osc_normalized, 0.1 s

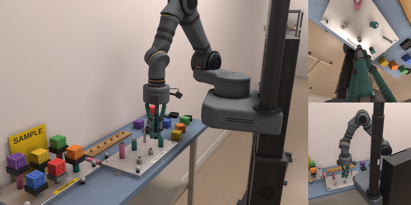R 331 148 99, 1 1 -100, 94 -33 1, 16. Base. Camera 46 1133 543, 27 -92 -29, -96 -28 0

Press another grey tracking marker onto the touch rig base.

[-0.050, -0.130, 0.002, 0.000, 0.000, 0.000, 1.00, 0.000, 0.000, 0.000]
